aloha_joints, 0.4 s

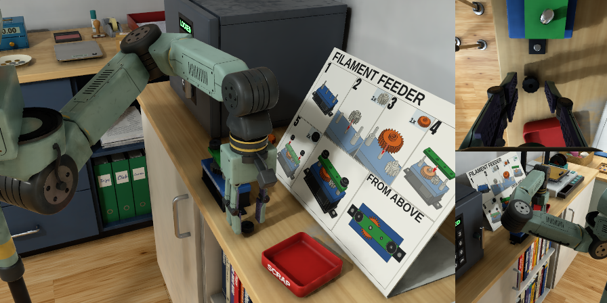R joints -48 110 73 123 64 92 8, 580 -120 895, 0 0 -100, 100 6 0, 40. Torso joints 560. Base. Camera 343 -724 1405, 27 82 -50, 95 -31 0
[-0.834, 1.923, 1.282, 2.144, 1.126, 1.610, 0.140, 0.33, 0.560, 0.000, 0.000, 0.000]

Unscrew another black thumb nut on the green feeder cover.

[-0.833, 1.959, 1.218, 2.096, 1.065, 1.659, 0.155, 0.33, 0.559, 0.000, 0.000, 0.000]
